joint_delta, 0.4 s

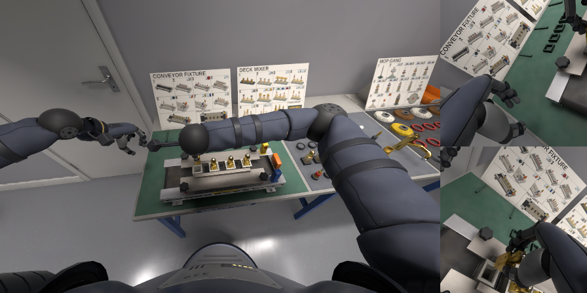R joints 85 8 -92 110 47 -92 94, 453 87 160, 0 0 -100, 99 14 0, 20, tips 15 28 125, 24 63 126, 7 63 125, -10 42 56, -22 42 51. L joints 93 82 -98 121 77 -50 19, 476 310 174, 0 -1 -100, -91 42 0, 30, tips 15 -24 124, 24 -69 126, 6 -69 126, -10 -40 66, -21 -39 59. Torso joints 695. Base. Head 0 50. Camera 127 0 599, 64 0 -77, 0 -100 0

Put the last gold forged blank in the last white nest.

R489488494522492478526485t502522493i498488496m499489495r500500501l500500500 L500501500501500500500501t500500500i500500500m500500500r500500500l499500500 B500500500
